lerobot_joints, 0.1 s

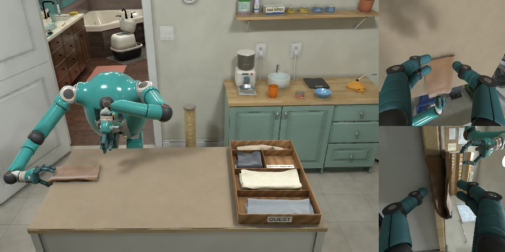R joints 58 45 -13 51 140 -91 -99, 570 -217 795, 3 100 5, 0 -5 100, 55, tips 0 -36 146, 12 35 147, -12 36 147. L joints 107 52 -51 108 -101 101 73, 536 73 934, 30 -8 -95, 95 -4 30, 39, tips 0 28 146, 12 -27 147, -12 -27 147. Torso joints 358. Base. Camera 2015 549 1878, -87 -3 -48, -2 100 -3
{"right_j1.pos": 58.3, "right_j2.pos": 45.5, "right_j3.pos": -13.3, "right_j4.pos": 51.3, "right_j5.pos": 139.6, "right_j6.pos": -91.0, "right_j7.pos": -99.1, "right_grip.pos": 43, "right_thumb_x.pos": 0.0, "right_thumb_y.pos": -36.4, "right_thumb_z.pos": 145.8, "right_index_x.pos": 11.5, "right_index_y.pos": 34.9, "right_index_z.pos": 147.1, "right_middle_x.pos": -11.5, "right_middle_y.pos": 35.5, "right_middle_z.pos": 147.1, "left_j1.pos": 107.5, "left_j2.pos": 52.1, "left_j3.pos": -51.1, "left_j4.pos": 107.9, "left_j5.pos": -101.5, "left_j6.pos": 100.8, "left_j7.pos": 73.1, "left_grip.pos": 31, "left_thumb_x.pos": 0.0, "left_thumb_y.pos": 28.5, "left_thumb_z.pos": 145.5, "left_index_x.pos": 11.5, "left_index_y.pos": -27.2, "left_index_z.pos": 146.9, "left_middle_x.pos": -11.5, "left_middle_y.pos": -27.5, "left_middle_z.pos": 146.6, "t1.pos": 357.9, "forward.pos": 0.0, "left.pos": 0.0, "turn_left.pos": 0.0}

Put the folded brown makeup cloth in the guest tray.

{"right_j1.pos": 58.1, "right_j2.pos": 45.4, "right_j3.pos": -13.3, "right_j4.pos": 51.9, "right_j5.pos": 139.5, "right_j6.pos": -90.6, "right_j7.pos": -98.9, "right_grip.pos": 42, "right_thumb_x.pos": 0.0, "right_thumb_y.pos": -36.3, "right_thumb_z.pos": 145.9, "right_index_x.pos": 11.5, "right_index_y.pos": 34.6, "right_index_z.pos": 147.1, "right_middle_x.pos": -11.5, "right_middle_y.pos": 34.5, "right_middle_z.pos": 147.1, "left_j1.pos": 107.5, "left_j2.pos": 52.1, "left_j3.pos": -51.1, "left_j4.pos": 108.0, "left_j5.pos": -101.5, "left_j6.pos": 100.8, "left_j7.pos": 73.1, "left_grip.pos": 31, "left_thumb_x.pos": 0.0, "left_thumb_y.pos": 27.7, "left_thumb_z.pos": 145.5, "left_index_x.pos": 11.5, "left_index_y.pos": -26.5, "left_index_z.pos": 146.8, "left_middle_x.pos": -11.5, "left_middle_y.pos": -27.3, "left_middle_z.pos": 146.5, "t1.pos": 357.9, "forward.pos": 0.0, "left.pos": -0.1, "turn_left.pos": 0.0}
